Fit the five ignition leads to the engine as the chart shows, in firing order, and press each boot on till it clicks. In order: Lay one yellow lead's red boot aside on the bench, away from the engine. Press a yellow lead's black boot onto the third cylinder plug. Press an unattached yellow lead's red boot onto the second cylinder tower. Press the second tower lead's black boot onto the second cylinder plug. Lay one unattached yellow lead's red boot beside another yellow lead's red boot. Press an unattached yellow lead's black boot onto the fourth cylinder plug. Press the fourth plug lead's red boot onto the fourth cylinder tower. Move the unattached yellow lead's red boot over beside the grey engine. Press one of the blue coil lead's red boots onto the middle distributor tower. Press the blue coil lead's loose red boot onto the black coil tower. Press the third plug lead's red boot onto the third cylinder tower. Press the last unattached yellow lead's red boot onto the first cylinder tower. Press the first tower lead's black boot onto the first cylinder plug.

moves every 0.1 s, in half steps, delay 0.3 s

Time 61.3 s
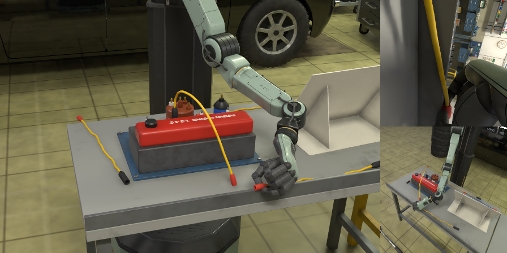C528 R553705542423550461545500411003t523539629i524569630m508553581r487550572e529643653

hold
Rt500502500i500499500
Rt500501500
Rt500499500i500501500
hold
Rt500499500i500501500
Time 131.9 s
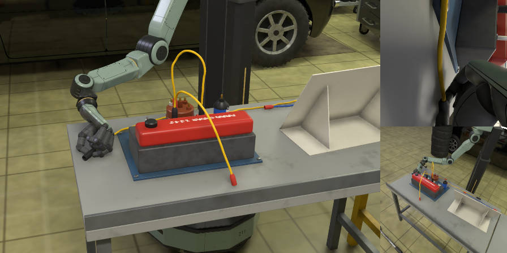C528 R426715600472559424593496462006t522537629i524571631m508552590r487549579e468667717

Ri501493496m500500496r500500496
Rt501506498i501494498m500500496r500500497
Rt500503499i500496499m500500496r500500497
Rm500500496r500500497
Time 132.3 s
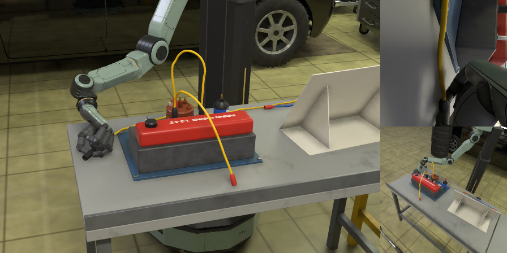C528 R426715600472559424593496462004t522538628i524570630m508552586r487549576e468667717

Rt501504499i501495498m500500496r500501497
R500498500t500506498i501493497m500500496r500501497
R500494500r500501497
R500488500t500507498i501492497m500501497r500501497
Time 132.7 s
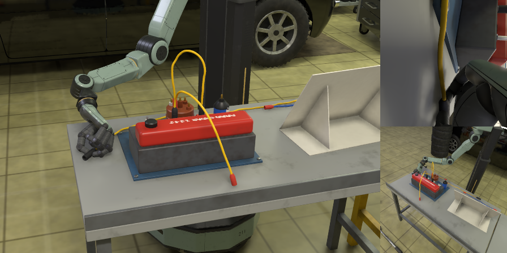C528 R426715600472559424593496462004t522538628i524570630m508552581r487549572e468667717

R500480498
R497472496
R495470497
R498480498
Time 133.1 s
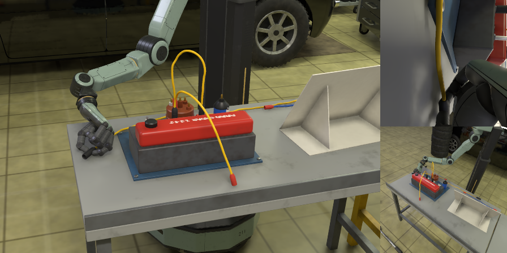C528 R426713600472559424593496462004t522538628i524570631m508552577r487551568e468667717

hold
Rt501508497m500501499r500501500
hold
hold
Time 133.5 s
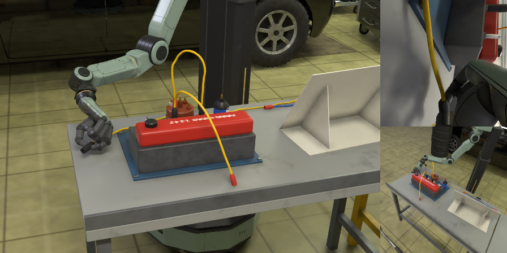C528 R426708599472559424593496462005t522537629i524569631m508553576r487551568e468667717

R500492498
R500484498
R499480496
R500480498
R500486498
hold
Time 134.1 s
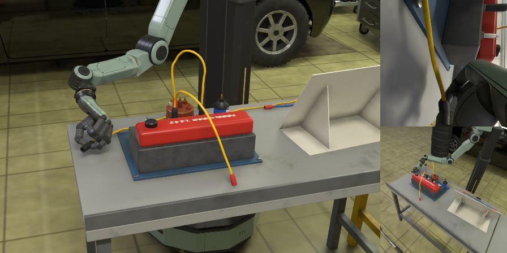C528 R426706599472559424593496462005t522537629i524569631m508554575r487552568e467667717

hold
hold
R500496498
R500492498
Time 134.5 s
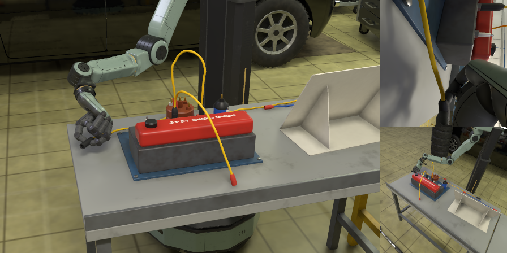C528 R426704598472559424593496462005t522537629i524569631m508554575r487552568e467666716

R500486498
R502480498
R499478496
R500482498
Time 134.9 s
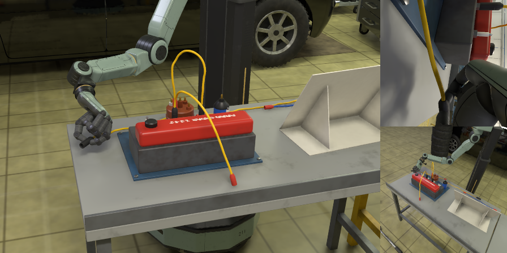C528 R426702598472559424593496462005t522537629i524569631m508554575r487552568e467666716

R500490500
R500496500
hold
hold
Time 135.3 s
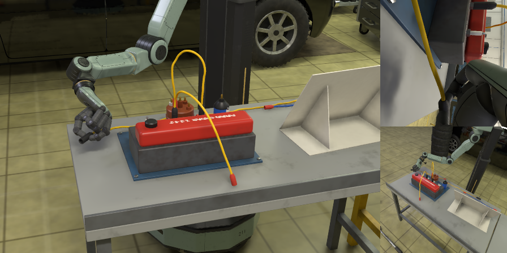C528 R426698598471559424593496462005t522538629i524569631m508554575r487552568e467666716

hold
R502492502493512493500
R506482501483522485500
R510476500480526482500i502492496
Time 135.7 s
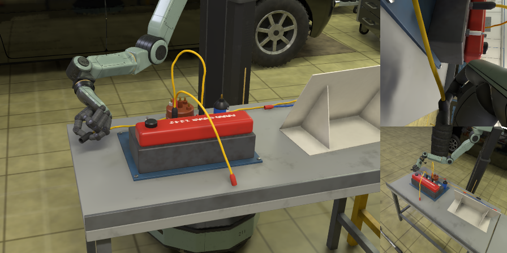C528 R426698597472559424593496462005t522538629i524569631m508554575r487552568e467666716

R508474500480526482500t502510496i502491495
R508474500482526479500t502511495i502490494
R509476502483526477500t502513495i502488493
R509476502485524476500t502514494i502487493
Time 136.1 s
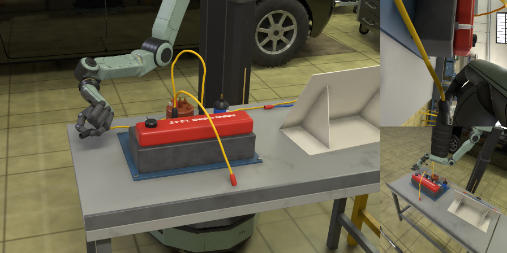C528 R427694597466554423584482449005t522538629i524569631m508554575r487552568e472670721

R511474502485524475500t502515493i503486492
R511474502486522472500t501511495i502489494r500500499
R511478502488520472500t501512495
R510474500488520472500t502514494i502487493
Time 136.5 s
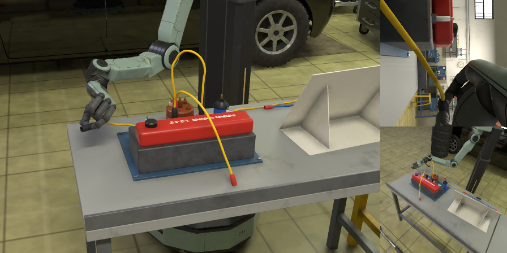C528 R428688598460551424568461438005t522538629i524569631m508554575r487552568e478674727

R510472500490518469500t501512495i502488494
R510470500489516467500t501511495i502490494
R511472502491514467500t501512495i502488494
R511472502493512467500t501508497i502492496
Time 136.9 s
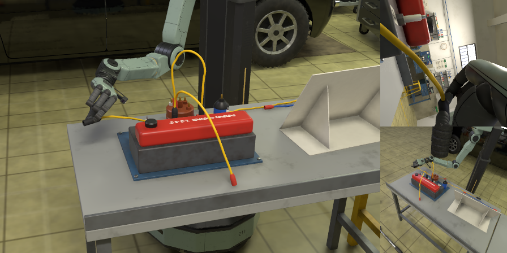C528 R430683598460554426547442433005t522538629i524569631m508554575r487552567e483677731

R512472500493512465500t501509496i502491495
R515472501495510464500t501507497i501493496
R517474503497508464500
R520476506501506463500
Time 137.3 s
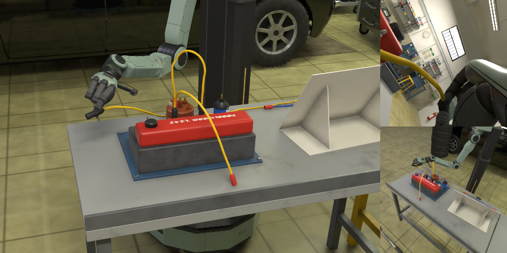C528 R433677598467559426523429433005t522538629i524569631m508554575r487552567e486678732

R522476508503506463500
R527480511505504464500
R531486512509504464500
R531490510511504463500
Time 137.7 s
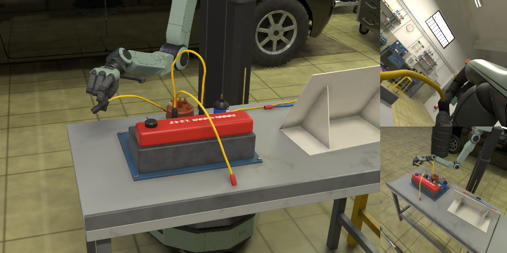C528 R437671599480565427498425434005t522537629i524569631m508554575r487552567e487678733

R529490504511506465500
R529492502513506465500
R533494502515506464500t501508497
R535498503516508466500t502510496i502491495
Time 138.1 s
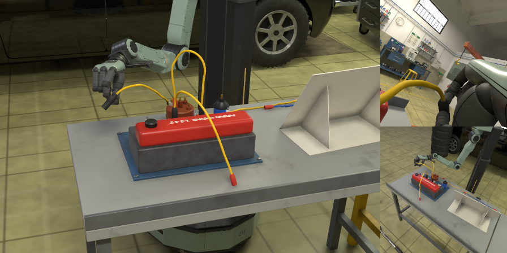C528 R445669602497573432476433430005t522537629i524569631m508554575r487552567e488679733

R536500505516510468500t501509497i501492496
R538500505516510468500i502491495
R538502505516512468500t501511495i502490494
R535506503516514468500t502513495i502488494
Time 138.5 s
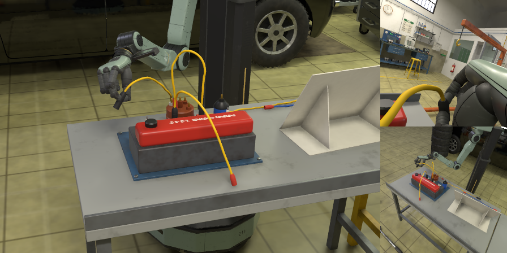C528 R453669602513578439456450426005t522537629i524569631m508554575r487552567e489678731

R535510503516516470500t502514494i502487493
R535508503517516472500t502516493i503486492
R535508503517518472500
R533506502517520472500
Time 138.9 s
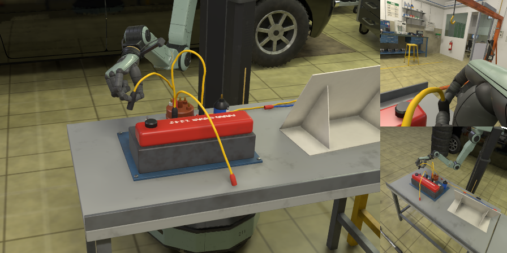C528 R461670604527580446439471427005t522538629i524569631m508554575r487552567e490677728

R531506500515518474500t502515493
R518502498509512486500
R506502499505504495500
Rt502513494i501487492
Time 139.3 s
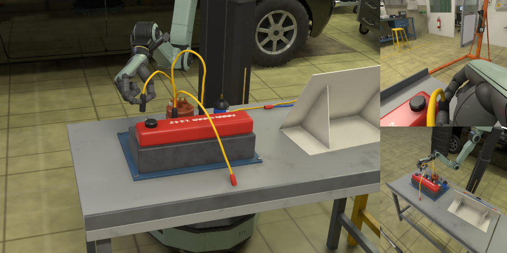C528 R469671604537579451425494435004t522538629i526569631m508554575r487552567e492676725

Rt502509496i501491495
Rt502507497i501493496
R500504500502500500500t501507497
R500508500504500497500
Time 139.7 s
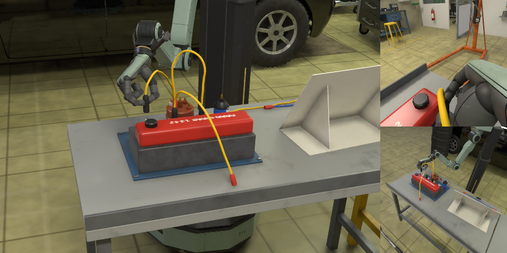C528 R471672604539579452422500437005t522538629i524569631m508554575r487552567e492676723

R500510498505500495500
R500512498505500495500
R500512498505498497500
R500512500
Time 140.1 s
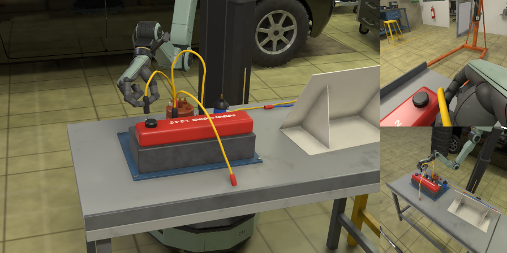C528 R471673604540579454422502437005t522538629i525569631m508554575r487552567e492676722

R498510500500500500500
R498512500
R500510500
R500510502
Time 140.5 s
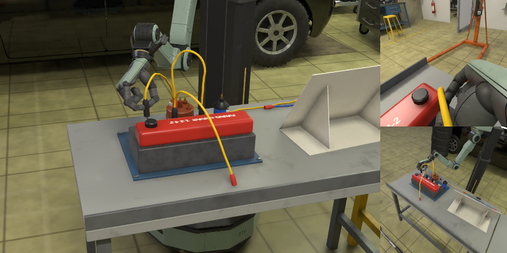C528 R471676604542580456423506437005t522538629i525569631m508554575r487552567e491675721

R500510502
R500510500
R498510500
R498512500
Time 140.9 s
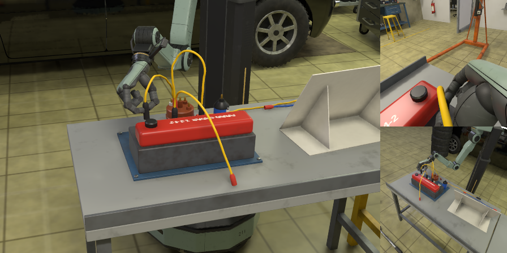C528 R471678604541580456423505437005t522538629i525569631m508554575r487552567e492676723

R500512500
R500510500
R500510500
R500510500
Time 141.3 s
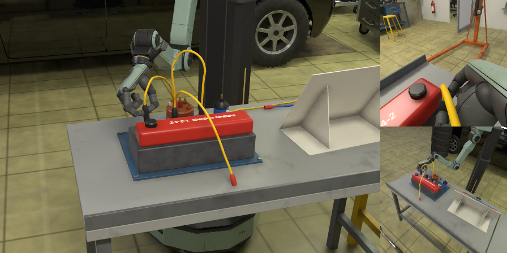C528 R471681604542580456423505437005t522538629i525569631m508554575r487552567e492676724

Rt501509497i501492496
Rt501511496i501491496
R500500500t501513495i502489494
hold
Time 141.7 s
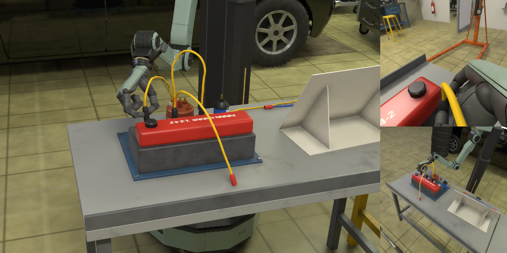C528 R471682604541579456423505437005t523537629i525569630m508554575r487552567e492676724

hold
hold
hold
hold
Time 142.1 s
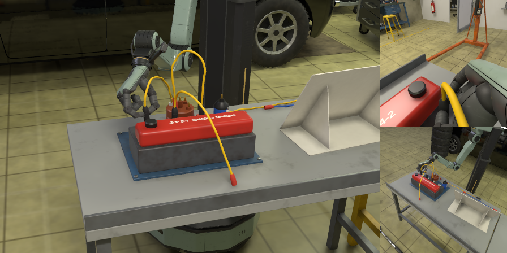C528 R471682604541580456423505437005t523538629i525569630m508554575r487552567e492676724

R500504500t500508497i501493497
R502508502500502500500
R503512504t500509496i501492496
R502516502t501511496i502490495
R502516502t501512495i502488494
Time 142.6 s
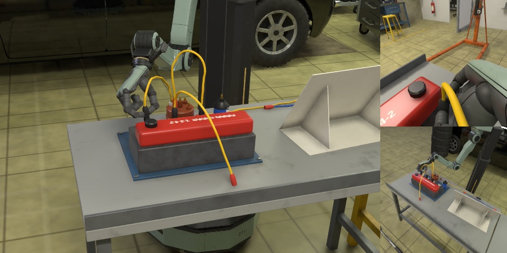C528 R471682604541580456423505437005t523538629i525569631m508554575r487552567e492676724

R502520502t501514494i502487493
R502520502t501516493i502485492
R500522502t501517492i503484491
R500526502
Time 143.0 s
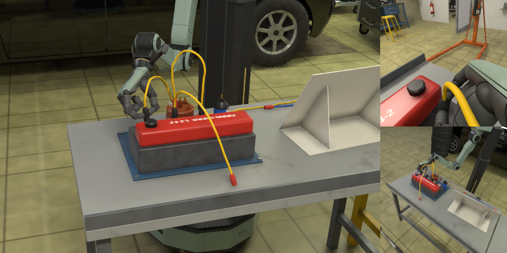C528 R471683604541579455422505438005t523538629i525569630m508554575r487552567e493677725

R502530502
R502528500
R500528498
R500524498
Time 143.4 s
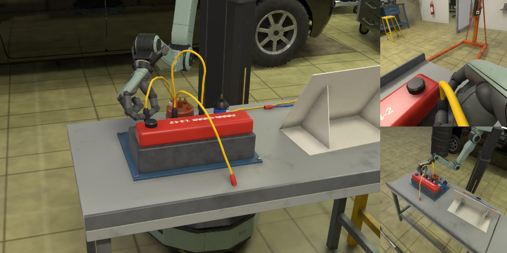C528 R471684605541579455422504437004t524538628i530568630m508554575r487552567e493677726

hold
hold
Rt502517493
hold
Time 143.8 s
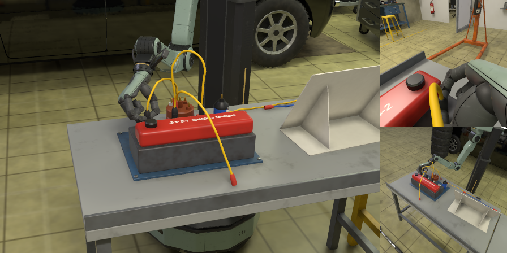C528 R471686605541579455422505437003t523538628i532568630m508554575r487552567e493677727

R500516498
R500514498t502512495i496486492
Rt500504499i498496499
Rt501500500i501500500
